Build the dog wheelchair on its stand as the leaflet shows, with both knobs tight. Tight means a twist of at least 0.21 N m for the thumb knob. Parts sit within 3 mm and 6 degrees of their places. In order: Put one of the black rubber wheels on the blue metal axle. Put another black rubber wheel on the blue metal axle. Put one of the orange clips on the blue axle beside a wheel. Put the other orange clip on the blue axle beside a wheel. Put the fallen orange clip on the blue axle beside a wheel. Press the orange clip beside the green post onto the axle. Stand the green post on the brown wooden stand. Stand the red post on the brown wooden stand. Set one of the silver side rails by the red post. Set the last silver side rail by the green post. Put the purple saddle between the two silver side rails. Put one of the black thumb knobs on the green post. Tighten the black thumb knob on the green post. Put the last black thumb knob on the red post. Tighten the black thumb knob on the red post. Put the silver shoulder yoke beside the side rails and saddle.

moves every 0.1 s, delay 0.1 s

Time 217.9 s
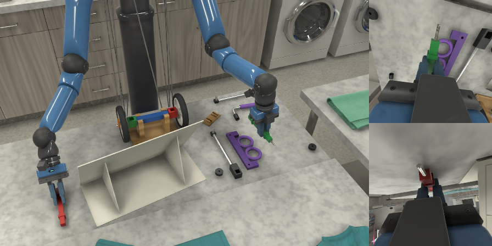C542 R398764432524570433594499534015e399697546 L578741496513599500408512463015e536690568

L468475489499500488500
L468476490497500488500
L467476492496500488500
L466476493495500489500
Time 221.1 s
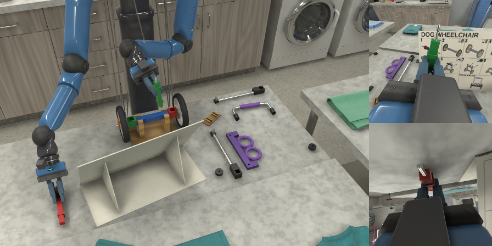C542 R397761432524570433594499533015e399698547 L482698503552526419415520452015e502709608

R498474507
R497472508
R498474508
R499479506
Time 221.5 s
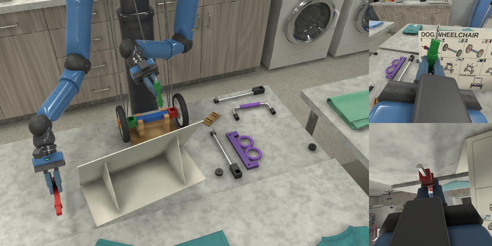C542 R397750435524571433594500533015e399701552 L482698503552526419415520452015e502709608

R499486504
R499493502
hold
hold
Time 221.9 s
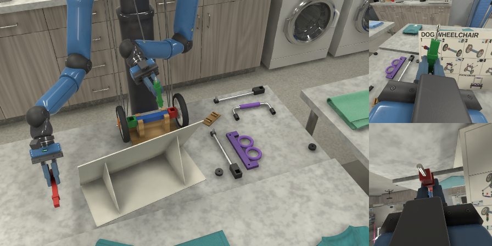C542 R396744437524571433594499533015e400702554 L482698503552526419415520452015e502709608

hold
B497495500
B492487500
B487479500
R496499501499500500500 B482473500
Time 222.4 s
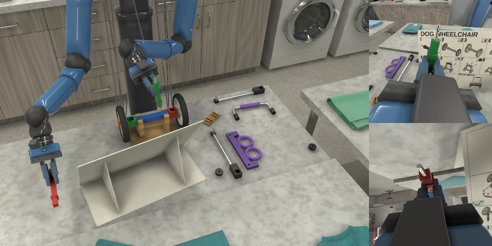C542 R394744437524571433594500533015e397702555 L481698504552526419415520452015e499709609

R497499501 L495498502 B479468500
B478466500
B479467500
B482471500
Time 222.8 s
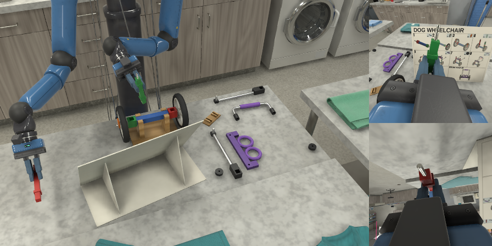C542 R378743442524570433594500533015e381702560 L463698509552525419415520452015e483709614

B485476500
L503500499500501500500 B490483500
B495492500
hold
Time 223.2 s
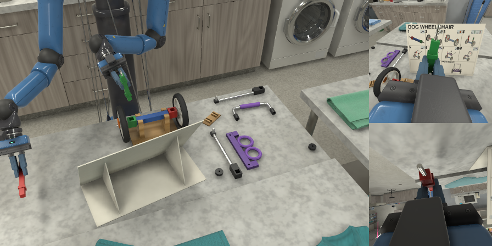C542 R365744446524570433594500534015e369702563 L451698513552525418415520452015e471709617

hold
hold
hold
hold
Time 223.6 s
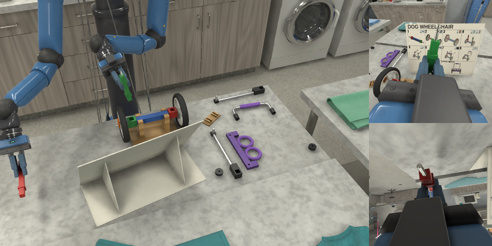C542 R366744446524570433594500533015e369702564 L452698513552526418414520452015e471709618

hold
hold
L501500500
hold
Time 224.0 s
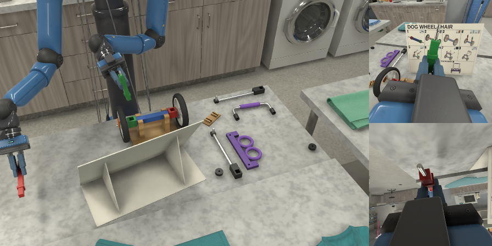C542 R365744446524570433594500533015e369702564 L451698513552525418414520452015e471709618

hold
L500500501499501500500
L500501501498501500500
L501502502496502501500
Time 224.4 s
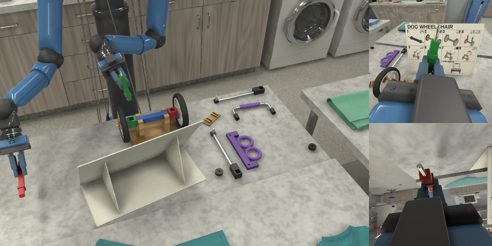C542 R365744446524570433594500533015e369702564 L451698513551525418414520453015e471709618

L502503502493504502500
L504504502490506502500
L504505503488507502500
L503506503488507503500
